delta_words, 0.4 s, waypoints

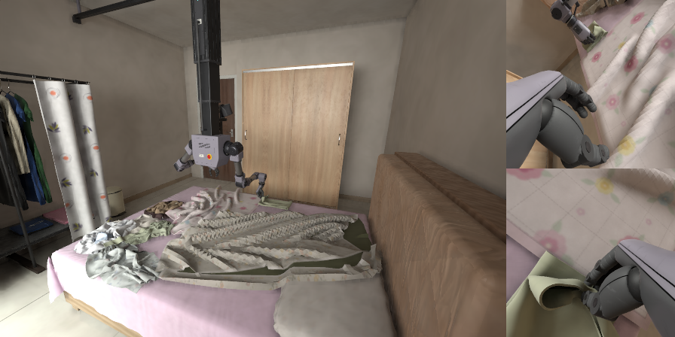R 108 846 2042, 48 85 -20, -80 52 28, 0, tips 17 45 121, 22 59 126, 5 58 126, -11 51 122, -29 52 109. L -440 689 2310, 8 99 13, -95 4 30, 50, tips 15 -14 125, 23 -79 126, 5 -79 125, -14 -79 122, -35 -79 110. Base. Camera 1380, 0 25 97, 100 -1 0

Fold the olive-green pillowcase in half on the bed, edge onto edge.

R left 1 up 4 away 1 open 14t498487503i500502499m500503500r499510499l499507500 L right 0 open 1t500500500i500500500m500500500r500500500l501501500
